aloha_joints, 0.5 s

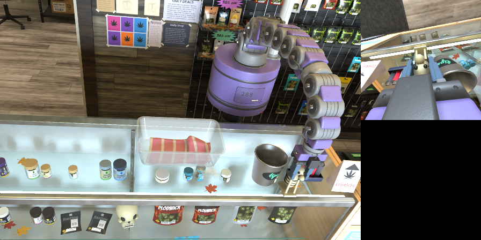R joints 7 25 -7 7 4 25 4, 721 23 112, 1 0 -100, 0 -100 0, 40. Torso joints 272. Base. Camera 1421 -545 884, -78 13 -61, 8 99 11
[0.131, 0.430, -0.117, 0.127, 0.063, 0.443, 0.075, 0.43, 0.272, 0.000, 0.000, 0.000]

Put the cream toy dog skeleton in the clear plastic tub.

[0.109, 0.405, -0.112, 0.094, 0.074, 0.511, 0.095, 0.38, 0.272, 0.000, 0.000, 0.000]
